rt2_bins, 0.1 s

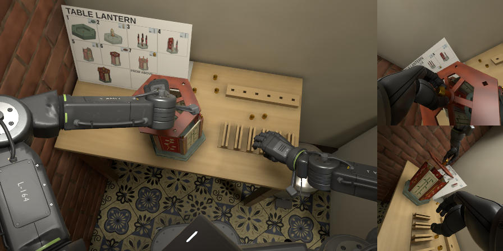R 368 -205 196, 22 14 -96, 71 66 26, 25, tips 12 21 104, 17 58 106, 3 58 105, -10 58 102, -23 60 92. L 517 60 280, 4 1 -100, -100 -8 -4, 16, tips 12 -23 105, 21 -50 105, 5 -52 105, -9 -35 49, -18 -35 44. Base. Camera 151 25 1063, 34 -3 -94, -9 -100 0

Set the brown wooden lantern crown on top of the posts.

0 128 128 128 128 128 128 176 128 128 128 128 128 128 128 128 128 128 128 128 128 128 128 128 127 125 128 128 128 251 128 128 128 128 128 128 128 128 128 128 128 128 128 128 128 128 128 128
